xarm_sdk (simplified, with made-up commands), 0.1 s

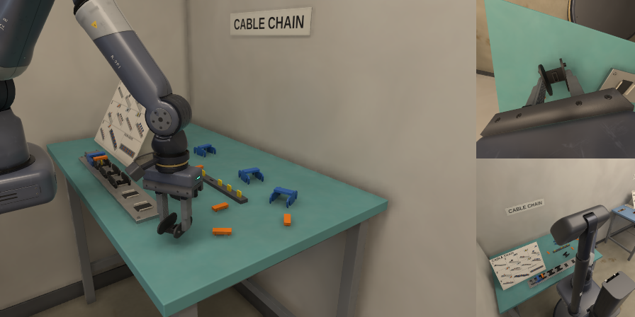R 338 -322 54, 0 0 -100, -52 86 0, 41. Base. Camera 64 -901 414, 57 75 -33, 80 -60 1
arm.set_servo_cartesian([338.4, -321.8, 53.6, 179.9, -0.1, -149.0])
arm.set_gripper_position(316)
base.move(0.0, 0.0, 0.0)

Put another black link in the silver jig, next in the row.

arm.set_servo_cartesian([338.8, -307.3, 79.1, 179.5, -0.6, -145.0])
arm.set_gripper_position(240)
base.move(0.2, -0.1, 0.0)
